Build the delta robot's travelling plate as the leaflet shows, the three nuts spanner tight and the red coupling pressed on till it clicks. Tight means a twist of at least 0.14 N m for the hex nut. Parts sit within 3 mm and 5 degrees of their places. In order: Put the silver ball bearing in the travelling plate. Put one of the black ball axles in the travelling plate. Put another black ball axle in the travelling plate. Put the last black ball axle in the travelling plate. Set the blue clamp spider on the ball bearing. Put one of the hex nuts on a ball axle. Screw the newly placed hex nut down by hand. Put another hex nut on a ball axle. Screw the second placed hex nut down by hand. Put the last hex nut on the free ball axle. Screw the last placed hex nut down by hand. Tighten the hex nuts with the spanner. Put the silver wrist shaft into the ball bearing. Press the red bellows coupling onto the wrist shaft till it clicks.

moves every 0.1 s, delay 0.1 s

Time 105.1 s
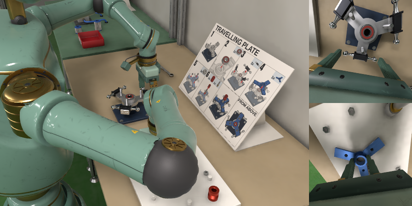C533 R506658405498600501594502535035e508587335 L494647484502600498463502593110e448575537

R499483500 L499476500
R499478500 L500472500
R499475501 L501471505500497501500
R498473503 L502474511500494501493
R497473506500501500500 L503481519500490500500
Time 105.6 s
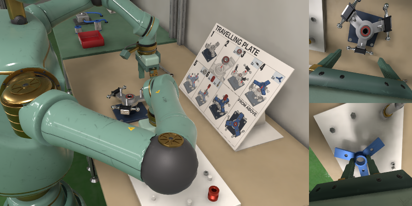C533 R506649405498600501594501535035e507583334 L495635485502600498462502592110e446568537

R496473508500502500500 L504487525500486500500
R495474509500503500500 L505493527500485500495
R494475511 L505496527500485500500
R493478513500502500500 L505498526500485500495
R493481516500503500500 L505501525500484500500
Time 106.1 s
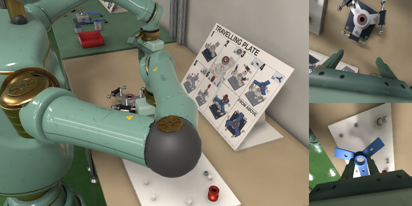C533 R504636409498600501595501532035e509577338 L497629497502600499441502581098e440564542

R492487518500504500500 L505503524500484500496
R491491521500504500500 L505504524501484500492
R489495523500505500500 L504504523501485500500
R489498525500505500500 L504503524500485500496
R489499526500505500500 L504504524500485500500
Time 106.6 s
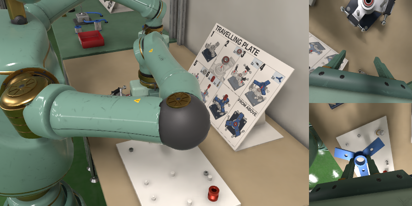C533 R499629419499600500597501525035e514573350 L500630510502600500421502561085e437564544

R489499526501505500500 L505504523500485500496
R489499526501505500500 L505503524500484500500
R489499525501505500500 L504503524500484499495
R489499525500505500500 L504503524501485499500
R488499525500505500500 L504503524501485500496
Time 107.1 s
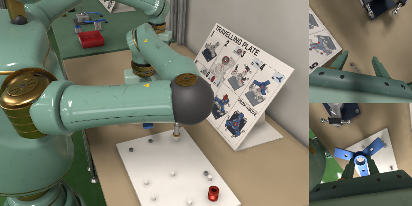C533 R494629433499600501599501515035e517574366 L502632523502600500406502535072e434566547

R488500525500504500500 L505503523500485500500
R489500525501504500500 L505503523500485500496
R489499526501505500500 L505503524501485500500
R489498526501505500500 L504503524501485500496
R489499526500505500500 L504503523500485499500
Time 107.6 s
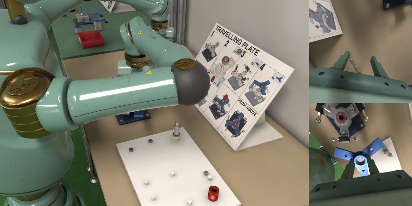C533 R488629447499600501600501506035e518574382 L505635536502600501400502508064e434567547

R489499526500505500500 L505503522500484499495
R489500525501505500500 L505503523500484500500
R489500525501505500500 L505504523501485500496
R490501525500505500500 L504504523501485500500
R491503525500504500500 L504503523500485500497
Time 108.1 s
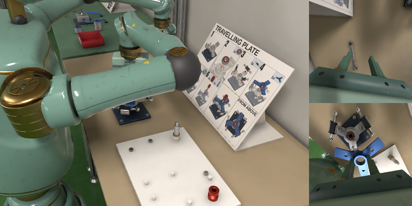C533 R482630461498600501600502497035e515575397 L507637549501600501402502479051e436570547

R493505524501504500500 L504503522500486499500
R495506521501504500500 L505503520501487499497
R496506518 L504502517501488500500
R497506515500502499500 L502501515500490500500
R499505511 L502500511500493500500
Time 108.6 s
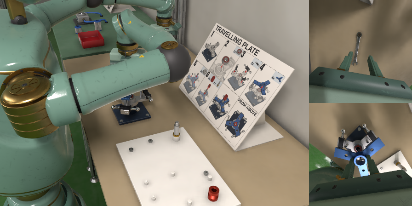C533 R479633474498600501599502490035e510577410 L510639561501600501411502454045e440574544

R499503508501501500500 L501501508501495500500
R499501504501501500500
L500499501500499500503
L500499500500500499500
hold
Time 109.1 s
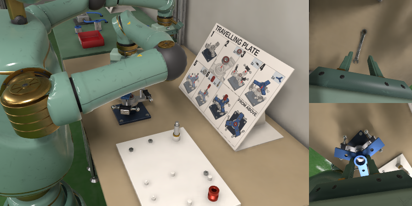C533 R478634477499600501599501488035e509577412 L510639564501600502415502448048e441575544

L499499499500500500496
hold
hold
L500499500
hold
hold
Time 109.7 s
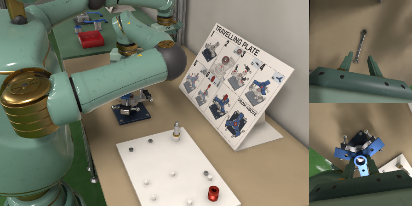C533 R478634477499600501599501488035e509577412 L510639564501600502414502448044e441575544

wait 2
R499501499
R499504499
R499506499
R499505499
R499504499
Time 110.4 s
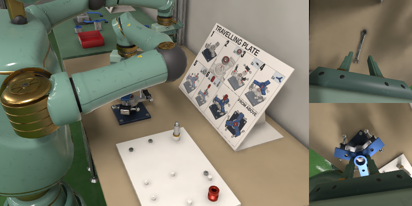C533 R478636476499600501599501488035e509578412 L510639564501600502414502448044e441575544

R499503499
hold
hold
hold
R499500500
R499501500
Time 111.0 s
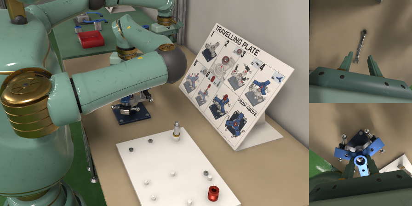C533 R478638476499600501599501488035e509579412 L510639564501600502414502448044e441575544

R499502500
R500502499
R500502499
R500502500
R499502500
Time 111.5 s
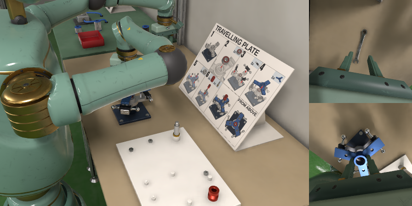C533 R478639476499600501599501488035e509580412 L510639564501600502414502448044e441575544

R499502500
R499503499
R500503499
R500503500
R499502500
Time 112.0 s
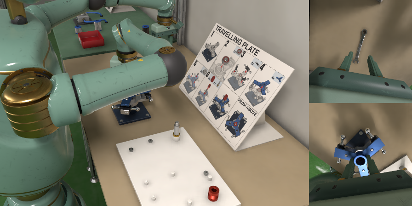C533 R478641476499600501599501488035e509581412 L510639564501600502414502448044e441575544

R499502500
R499502499
R499502499
hold
R500501500
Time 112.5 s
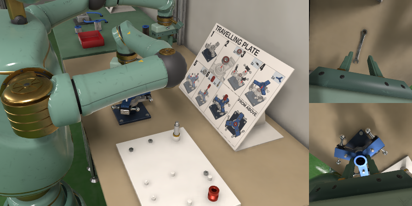C533 R478642476499600502599501488035e509582412 L510639564501600502414502448044e441575544

R500502500
hold
R500499500
hold
R499499499
R499499499
hold
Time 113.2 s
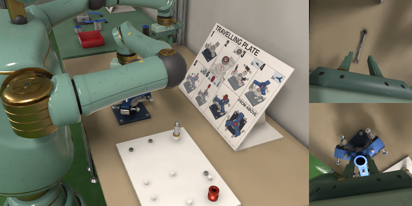C533 R478643476499600501599501488035e509583412 L510639564501600502414502448044e441575544

hold
R500500500500500500514
R499500499500500500512
R499499499
hold
hold
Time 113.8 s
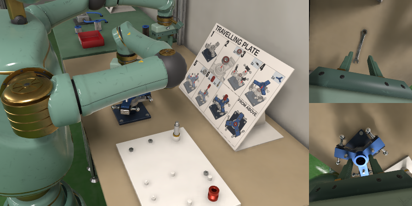C533 R478643476499600501599501488047e509583412 L510639564501600502414502448044e441575544

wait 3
R500494500
R500487500
R500481498
R501479494500499501497
R505483485500495500500
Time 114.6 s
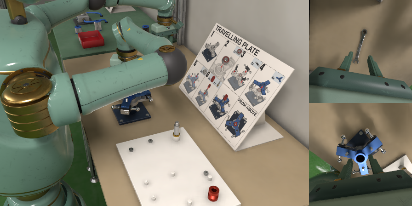C533 R478638476499600502599501488047e509580412 L510639564501600502414502448044e441575544

R508490477500491500497
R511496471500489500500
R513501468500489500497
R514502466499489500500
R514502465499488500497
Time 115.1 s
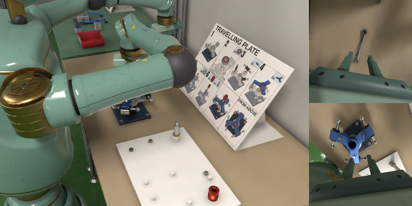C533 R483634464499600502600501503038e514576399 L510639564501600502414502448044e441575544

R514504466499488500500
R514507467499489500500
R514512469500489500500
R514517471500489500496
R514519472499489500500
